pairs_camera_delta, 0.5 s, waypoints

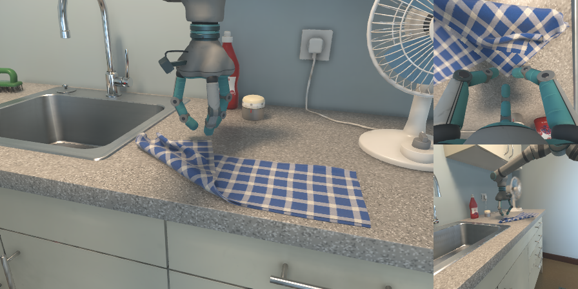R -25 -45 738, -1 92 38, -30 -37 88, 35, tips 0 -28 177, 22 13 177, -25 14 177. Camera 1202, 1 -92 -39

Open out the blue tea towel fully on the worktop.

position x=+2 y=+19 z=+15 rotation rx=-0.1 ry=-0.9 rz=-0.3 grip=+7 thumb thumb_x=+0 thumb_y=-3 thumb_z=+1 index index_x=+4 index_y=+3 index_z=+2 middle middle_x=-2 middle_y=+1 middle_z=+2
